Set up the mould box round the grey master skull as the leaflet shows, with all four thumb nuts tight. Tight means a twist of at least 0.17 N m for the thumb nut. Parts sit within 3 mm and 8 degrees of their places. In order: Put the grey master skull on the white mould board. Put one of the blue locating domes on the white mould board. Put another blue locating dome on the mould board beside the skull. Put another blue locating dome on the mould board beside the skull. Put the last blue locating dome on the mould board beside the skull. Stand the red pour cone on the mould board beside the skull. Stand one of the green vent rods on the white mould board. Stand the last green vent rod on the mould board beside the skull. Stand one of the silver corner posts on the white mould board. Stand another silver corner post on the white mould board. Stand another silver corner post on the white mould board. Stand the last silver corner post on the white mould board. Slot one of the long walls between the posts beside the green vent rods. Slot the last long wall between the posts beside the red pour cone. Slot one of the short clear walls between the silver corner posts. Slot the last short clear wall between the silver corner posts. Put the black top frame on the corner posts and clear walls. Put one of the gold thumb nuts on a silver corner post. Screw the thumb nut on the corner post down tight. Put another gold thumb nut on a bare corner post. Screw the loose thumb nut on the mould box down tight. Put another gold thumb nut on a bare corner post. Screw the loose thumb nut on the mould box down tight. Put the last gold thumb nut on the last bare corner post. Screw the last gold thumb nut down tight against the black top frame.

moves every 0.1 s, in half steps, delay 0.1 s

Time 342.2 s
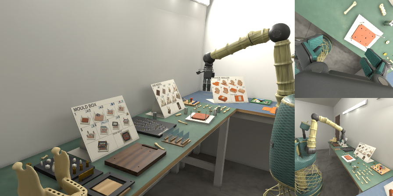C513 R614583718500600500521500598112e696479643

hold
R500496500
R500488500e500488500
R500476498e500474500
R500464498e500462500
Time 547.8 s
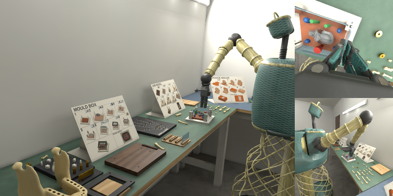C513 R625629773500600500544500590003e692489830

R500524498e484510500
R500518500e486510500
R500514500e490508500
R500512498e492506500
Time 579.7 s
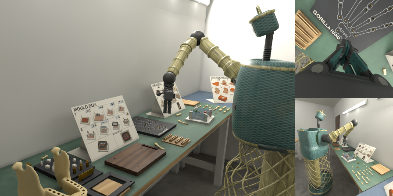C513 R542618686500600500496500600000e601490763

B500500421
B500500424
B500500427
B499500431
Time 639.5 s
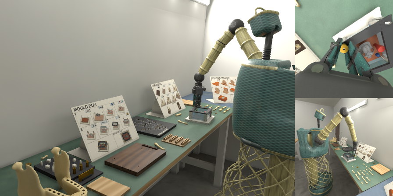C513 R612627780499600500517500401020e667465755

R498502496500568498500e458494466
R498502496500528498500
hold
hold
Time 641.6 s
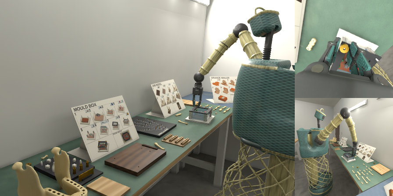C513 R612627780500600500597500475031e683473769

R500498498500398500500e552542546
R500500500500398500500
R500502500500398500500e544546540
R498500500500398500500
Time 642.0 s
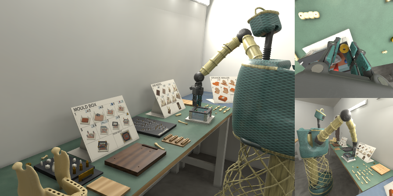C513 R612627780500600500581500559031e697485781

R500498500500398500500e538544532
R500498498500396500500
R500500498500396500500e530540526
R498500500500396500500
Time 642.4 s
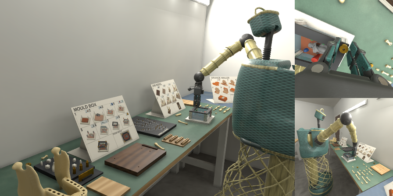C513 R612627780500600500515500599031e704494787

R500500500498398498500e524538522
R500500500500398500500
R500500498500396500500e520532518
R500498498500396500500
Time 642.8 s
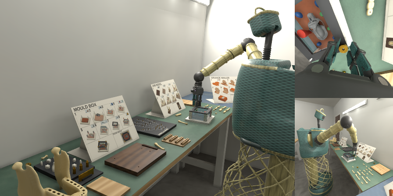C513 R612627780500600500441500581031e709501792

R498500498500396500500e518528514
R500500498500398500500
R500500500500398500500e512526510
R500500500500396500500
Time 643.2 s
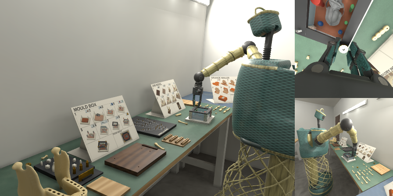C513 R611627780500600500401500516031e713506794

R500500498500396500500e512526510
R498498498500398500500
R500500500498398498500e508520508
R500500500500396498500
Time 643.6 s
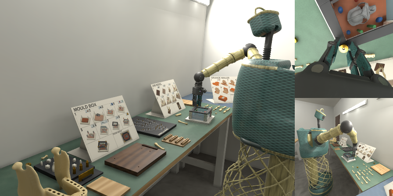C513 R612627780500600500414500450031e714510795

R500500498500400500500e510522508
R498498498500432500500
R500500500500472500500
hold
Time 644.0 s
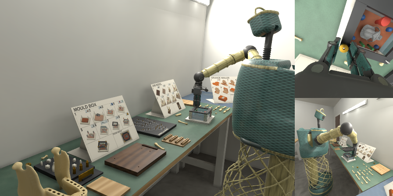C513 R611627780500600500465500406031e716514797

hold
R500498498500502500469
R500500498500510500500
R500500498500546500500
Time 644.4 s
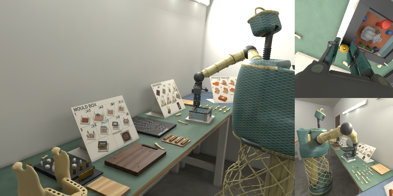C513 R612627780500600500466500406021e716514797

R498500500500582500500
R498500498500598500500e468442476
R498500498500602500500e452414462
R498500500502604500500
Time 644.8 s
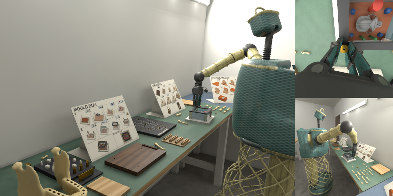C513 R612627780500600499418500442020e710502792

R498500500502604500500
R500500500502606500500e472464478
R498500500500606500500
R498500498500604500500e468462476
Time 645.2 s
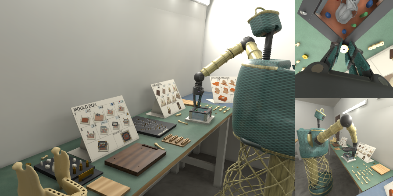C513 R612627780500600500402500518020e704493787

R498500498502606498500e462458472
R498500498502608498500
R498500498500608500500e456456464
R498502498500610500500e454456462
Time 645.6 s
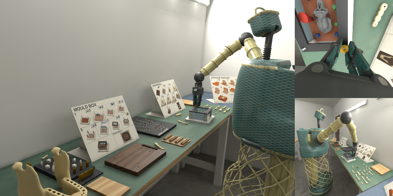C513 R612627780500600500437500578020e698487782

R498502498500608498500
R498502498500608498500e442456452
R498502498502610498500e440456450
R498502498502610498500
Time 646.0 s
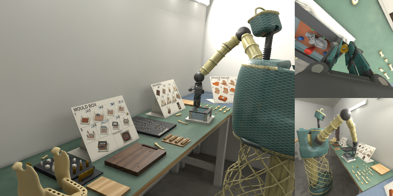C513 R612627780500600499515501599020e688477773

R498502496502608500500
R498502496502608500500
R498502496500608498500e434472442
R498502496500608498500
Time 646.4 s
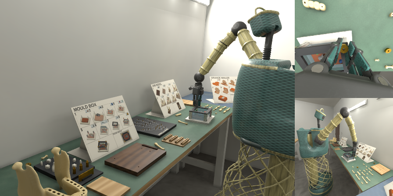C513 R612627780499600500583500555020e674468761

R498502496500610498500e436482444
R498502496500608498500
R498504496502608498500
R498504494502610498500e438492446
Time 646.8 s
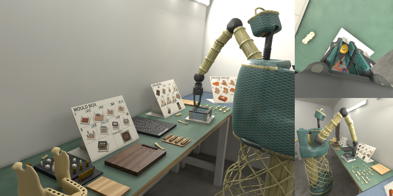C513 R612627780500600500597500476020e662464750

R498504494500608498500
R498504494500608500500
R498504494500608500500
R498504494500608498500
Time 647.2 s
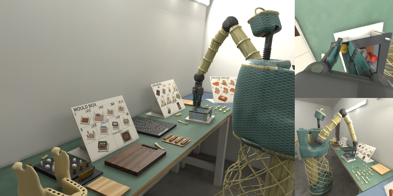C513 R612627780500600500548500412020e650463739

R498504494500608498500e442508452
R498504494500580498500
R498504494500534500500
R498504494498508500500
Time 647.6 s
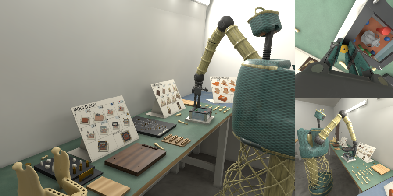C513 R612626780500600501473501404020e639463729

R498504494498500500500
R500500500500500500500
hold
hold
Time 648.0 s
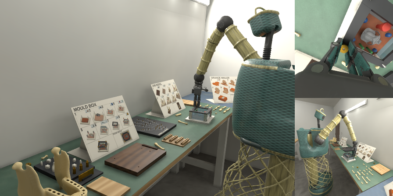C513 R612626780500600501471501404020e638464729

hold
hold
R500500500500500500500
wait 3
R500502498500498500515
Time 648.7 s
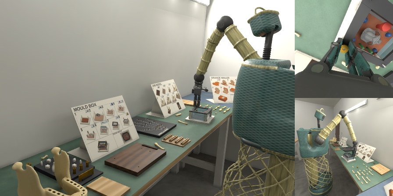C513 R612626780500600501471501404020e638463729

R498504496498488500511
R498504496498456500500
R500500498500422500500
R502500498500404500500
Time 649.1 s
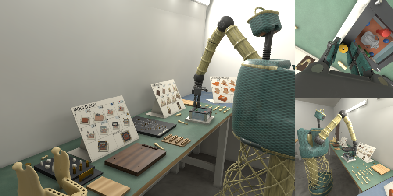C513 R611627780500600500494500400031e640463731

R500500498500398500500e550498548
R500500500500400500500
R500500500498402500500
R500498500498400500500
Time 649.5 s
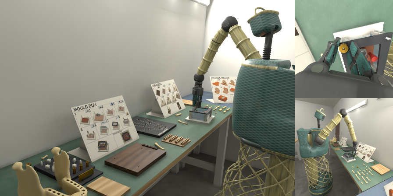C513 R612627780500600500564500424031e650463740

R500498502500400500500e552506548
R500500500500402500500
R500500498500402500500
R500500500500402500500
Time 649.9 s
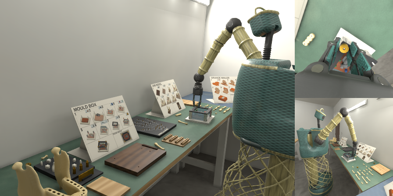C513 R612627780500600500600500499031e664465753

R500498500500400500500e560520554
R500498500498400500500
R502500500498402500500
R500500500500402500500
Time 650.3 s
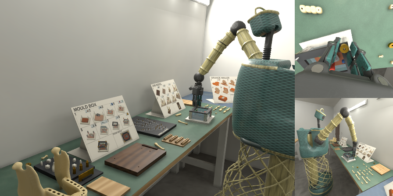C513 R612627780500600500579500561031e674468762

R498500498500402500500e558536552
R498498498500402500500
R502500502500402500500
R500500500498400500500e554544548
